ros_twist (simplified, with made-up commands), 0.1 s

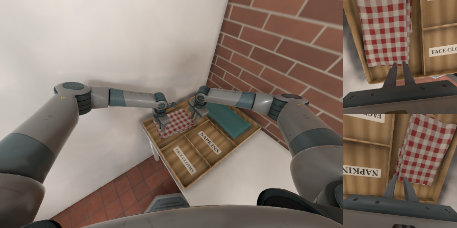R 633 -224 877, 9 5 -99, 89 45 10, 26. L 582 0 876, 0 0 -100, -89 -46 0, 20. Base. Head -7 51. Camera 133 -10 1579, 63 -7 -78, -11 -99 0

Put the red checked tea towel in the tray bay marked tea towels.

right_twist: {linear: {x: 0.020, y: 0.008, z: -0.078}, angular: {x: -0.17, y: 0.21, z: 0.00}}
right_gripper: {position: 0.031}
left_twist: {linear: {x: 0.000, y: 0.000, z: 0.000}, angular: {x: 0.00, y: 0.00, z: 0.00}}
left_gripper: {position: 0.020}
cmd_vel: {linear: {x: 0.000, y: 0.000}, angular: {z: 0.00}}
head: {pan: 0.00, tilt: 0.00}
